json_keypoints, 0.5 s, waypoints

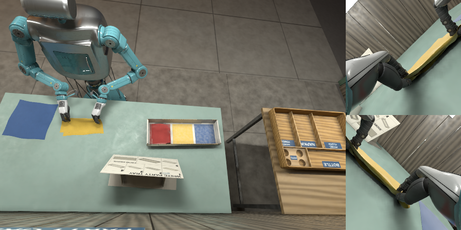R 435 -53 829, 46 7 -89, 88 13 47, 0, tips 15 32 124, 22 46 124, 4 46 125. L 436 133 831, 46 -7 -88, -88 13 -47, 1, tips 16 -30 124, 20 -45 124, 4 -46 125. Base. Camera 936 499 2076, -42 11 -90, -1 99 13
{"right": {"points": [379.9, -60.7, 935.6, 426.4, -54.3, 824.7, 443.9, -51.6, 834.0], "thumb": [15.4, 31.9, 124.0], "index": [21.8, 45.7, 124.1], "middle": [3.7, 45.9, 124.9]}, "left": {"points": [380.5, 141.4, 937.0, 426.9, 134.3, 826.1, 444.9, 131.7, 835.7], "thumb": [15.7, -30.0, 123.8], "index": [20.3, -45.3, 123.9], "middle": [4.1, -45.9, 124.8]}, "base": [0.0, 0.0, 0.000]}

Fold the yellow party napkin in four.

{"right": {"points": [380.0, -60.7, 935.9, 407.2, -57.2, 814.7, 463.5, -48.6, 844.6], "thumb": [15.3, 17.1, 124.0], "index": [20.7, 76.9, 124.9], "middle": [3.7, 76.8, 124.6]}, "left": {"points": [380.6, 141.4, 937.1, 407.7, 137.2, 815.9, 464.3, 128.9, 846.1], "thumb": [14.7, -16.3, 124.7], "index": [21.0, -77.0, 125.9], "middle": [4.0, -76.8, 125.5]}}
